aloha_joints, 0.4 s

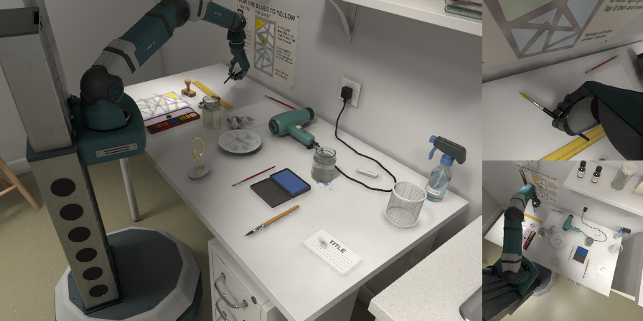R joints -32 60 54 63 83, 610 391 68, -35 48 -80, 54 -60 -60, 3, tips 15 37 124, 24 54 126, 7 55 125. Torso joints 528. Base. Camera 25 -1052 717, 33 75 -58, 92 -40 1
[-0.565, 1.041, 0.945, 1.103, 1.441, 0.03, 0.015, 0.037, 0.124, 0.024, 0.054, 0.126, 0.007, 0.055, 0.125, 0.528, 0.000, 0.000, 0.000]

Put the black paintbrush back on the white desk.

[-0.550, 1.132, 0.808, 1.230, 1.716, 0.00, 0.018, 0.051, 0.119, 0.022, 0.047, 0.122, 0.006, 0.048, 0.122, 0.528, 0.000, 0.000, 0.000]
